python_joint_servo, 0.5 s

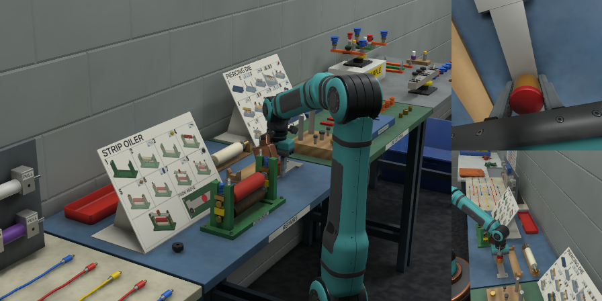R joints 55 -6 120 0 66 -130, 350 -414 835, 0 0 -100, -97 25 0, 40. Base. Camera -169 1783 1724, 28 -90 -34, -95 -30 0
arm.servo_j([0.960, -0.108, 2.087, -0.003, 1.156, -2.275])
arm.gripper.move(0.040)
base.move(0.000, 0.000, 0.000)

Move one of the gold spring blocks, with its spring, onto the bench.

arm.servo_j([0.962, -0.111, 2.076, -0.003, 1.171, -2.276])
arm.gripper.move(0.056)
